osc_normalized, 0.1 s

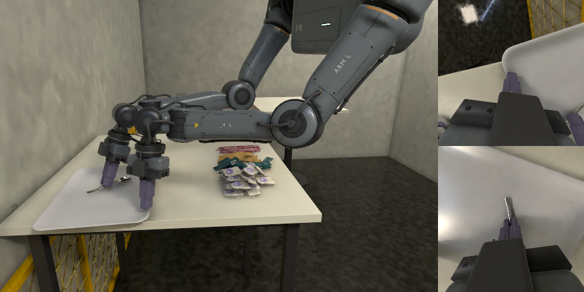R 646 -150 24, 34 16 -93, 43 -90 0, 5. L 530 30 31, 12 17 -98, 84 -54 1, 0. Base. Camera 506 740 407, -22 -93 -31, -97 23 0

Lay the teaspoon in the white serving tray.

[0.000, 0.000, 0.000, 0.000, 0.000, 0.000, 0.56, 0.000, 0.000, 0.000, 0.000, 0.000, 0.000, 1.00, 0.000, 0.000, 0.000]
